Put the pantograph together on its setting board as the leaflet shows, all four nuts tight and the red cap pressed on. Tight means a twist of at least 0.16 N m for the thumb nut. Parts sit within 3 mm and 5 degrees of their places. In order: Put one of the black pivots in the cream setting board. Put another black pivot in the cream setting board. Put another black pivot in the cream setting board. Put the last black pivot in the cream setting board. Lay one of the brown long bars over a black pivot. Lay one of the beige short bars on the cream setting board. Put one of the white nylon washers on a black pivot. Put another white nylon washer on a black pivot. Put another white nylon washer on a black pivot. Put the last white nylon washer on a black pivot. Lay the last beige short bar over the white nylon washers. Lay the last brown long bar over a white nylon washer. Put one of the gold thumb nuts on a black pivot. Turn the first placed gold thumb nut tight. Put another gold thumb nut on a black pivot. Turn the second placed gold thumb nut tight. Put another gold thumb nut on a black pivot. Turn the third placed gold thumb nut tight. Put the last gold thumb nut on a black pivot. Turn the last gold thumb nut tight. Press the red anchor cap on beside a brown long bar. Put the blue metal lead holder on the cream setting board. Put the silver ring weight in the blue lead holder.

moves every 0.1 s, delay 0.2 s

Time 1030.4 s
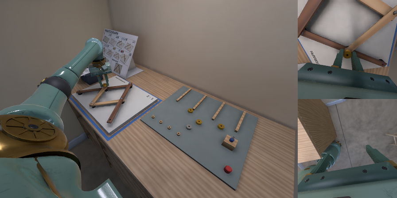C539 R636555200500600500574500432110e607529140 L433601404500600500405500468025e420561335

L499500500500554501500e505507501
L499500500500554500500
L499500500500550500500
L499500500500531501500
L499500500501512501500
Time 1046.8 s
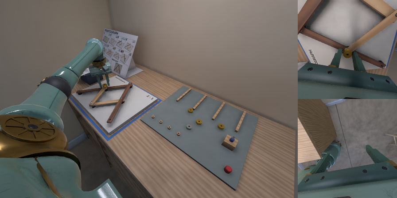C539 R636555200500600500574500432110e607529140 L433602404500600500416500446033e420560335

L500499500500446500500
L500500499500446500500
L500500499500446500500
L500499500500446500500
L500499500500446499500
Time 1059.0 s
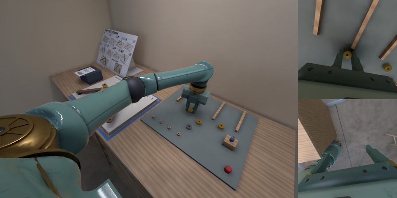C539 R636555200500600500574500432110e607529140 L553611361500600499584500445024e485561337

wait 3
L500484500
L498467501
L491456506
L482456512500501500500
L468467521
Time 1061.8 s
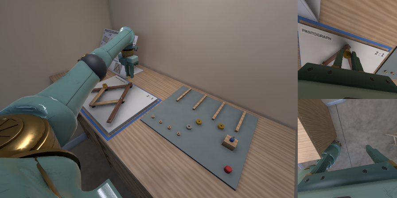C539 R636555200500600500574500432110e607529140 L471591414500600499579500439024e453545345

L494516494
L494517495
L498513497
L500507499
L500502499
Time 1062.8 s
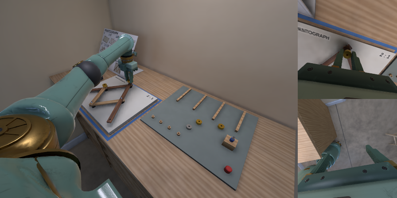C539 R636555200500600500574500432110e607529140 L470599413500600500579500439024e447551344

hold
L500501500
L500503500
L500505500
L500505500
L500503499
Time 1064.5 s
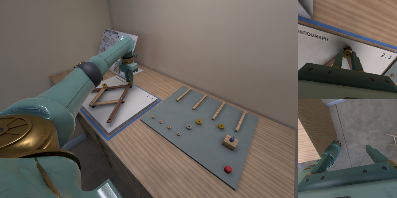C539 R636555200500600500574500432110e607529140 L470601413500600500574500432024e447551344

L499500500500551500500
L499500499500551500500
L499500499501551501500
L499500499500551501500
L499500500500551500500
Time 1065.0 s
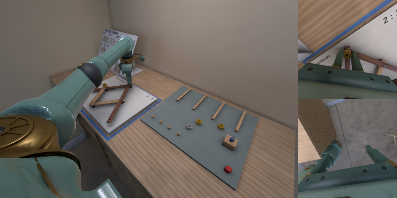C539 R636555200500600500574500432110e607529140 L470601413501600500490500400024e447552344

L499500500500551500500
L499500500500551500500
L499500500500551501500
L499500500500551500500
L499500500500551500500
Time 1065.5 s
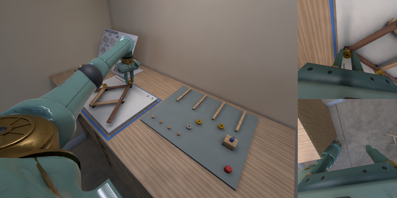C539 R636555200500600500574500432110e607529140 L470601413500600500414500450024e448553344

L499500500501551500500e497499500
L499500500501551500500
L499500500500551500500
L499500500500551500500
L499500500500537500500
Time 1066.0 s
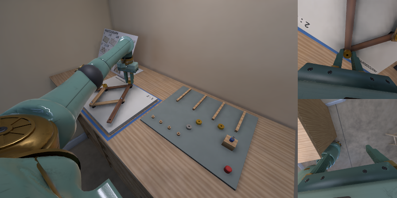C539 R636555200500600500574500432110e607529140 L470601413500600500409500541024e448554344

L500500500500516500500
hold
hold
L500500500501478501514
L499500500501456501509
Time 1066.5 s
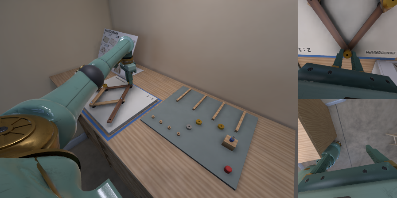C539 R636555200500600500574500432110e607529140 L470601413500600500441501581024e449554344

L499500500500446500500
L500499500500446500500
L501499500500447500500
L500499500500446500500
L500500500500446500500e497497500
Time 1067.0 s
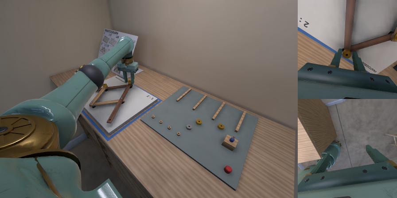C539 R636555200500600500574500432110e607529140 L470601413500600500402500522033e449554344

L500500499500446500500
L499499499500446500500
L499499499500446500500
L500499499500447500500
L500500500500447500500
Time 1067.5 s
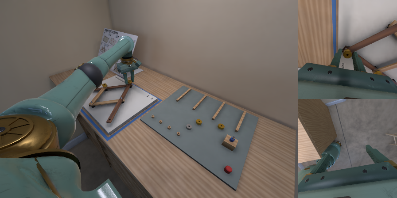C539 R636555200500600500574500432110e607529140 L470601413500600500429500430033e447552344

L500500500500446500500
L500499499500446500500
L500499499500446500500
L499500500500446500500
L499500500500446500500
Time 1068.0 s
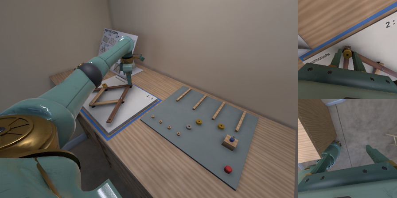C539 R636555200500600500574500432110e607529140 L470601413500600500520500402033e447552344

L500500499500446500500
L500499499500447500500
L500499500500447499500e499495501
L500499500500446499500
L499499500500446500500
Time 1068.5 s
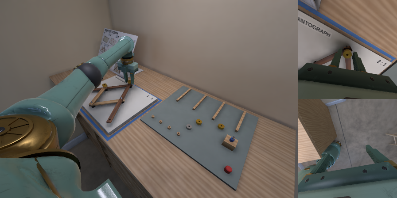C539 R636555200500600500574500432110e607529140 L470601413500600500593500464033e447552344

L499500500500446500500
L500500500500446500500
L500499500500446500500
L500499499500447500500
L499499499500447500500
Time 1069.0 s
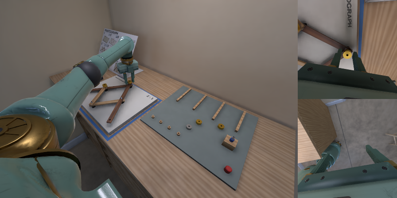C539 R636555200500600500574500432110e607529140 L470601413500600500581500559033e447551344

L499500500500446500500
L500500500501446500500
L500499500501450500500e496494501
L499499500500468500500
hold
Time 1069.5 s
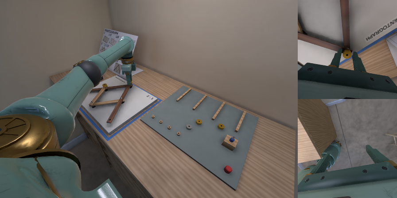C539 R636555200500600500574500432110e607529140 L470601413500600500494500600033e446550344

hold
hold
L500500499500523500486
L500500499500545500500
L500500500500554500500
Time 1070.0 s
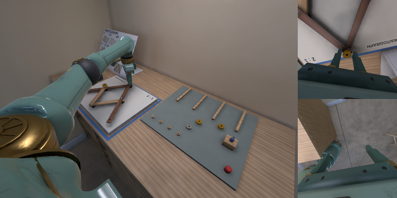C539 R636555200500600500574500432110e607529140 L470601413500600500467500594033e446549345

L500500500500554500500
L500500500500554499496
L500500500500555499500
L500500499500555500500
L500500499500554500500
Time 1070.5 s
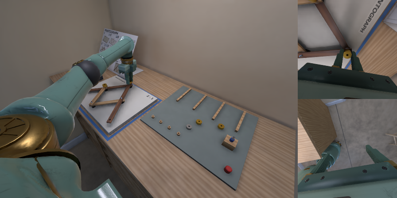C539 R636555200500600500574500432110e607529140 L470601413500600500555500583023e446550345

L500500500500554500500
L500500500500554500500
L500500500500554500500e500498500
L500500500500555500500
L499500500500555500500
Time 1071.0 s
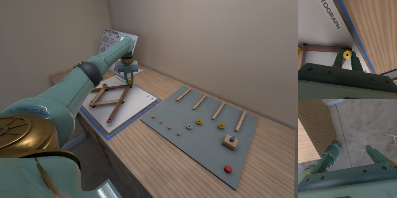C539 R636555200500600500574500432110e607529140 L470601413500600500600500498023e447551345

L500500500500554500500
L500500500501554500500
L500500500501555500500
L499500500500555500500
L499500500500554500500
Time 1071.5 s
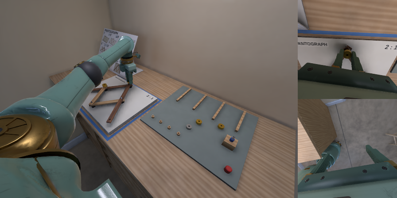C539 R636555200500600500574500432110e607529140 L470601413500600500551500414023e447551345

L500500500500554500500
L500500500501554500500
L499500500501554500500
L499500500500554500500
L499500500500555500500
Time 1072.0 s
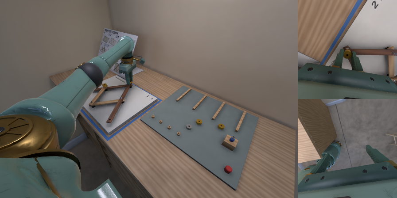C539 R636555200500600500574500432110e607529140 L470601413500600500454499411023e448552344

L500500500501555500500e498499501
L500500500501554500500
L500500500500554500500
L500500501500555500500
L500500501500555500500
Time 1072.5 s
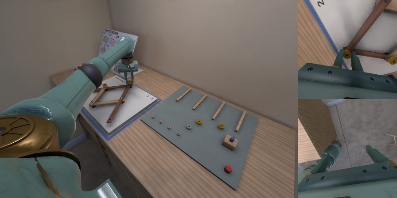C539 R636555200500600500574500432110e607529140 L470601413500600500400500491023e447553344

L500500500500554499500
L500500500500550499500
L500500500500532500500
L500500500500512500500
hold
